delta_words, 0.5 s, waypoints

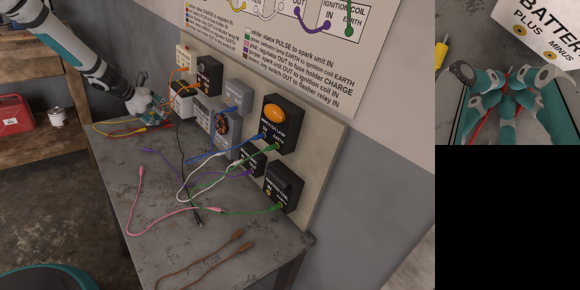R -184 520 874, 57 73 37, 32 21 -92, 17, tips 0 -17 144, 14 -5 144, 10 13 144, -9 12 144, -14 -4 144. Base. Camera 553, 3 59 80, 100 -5 0

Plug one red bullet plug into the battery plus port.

R down 17 open 9t500497502i505498503m503504503r496505504l492498504 B500500500
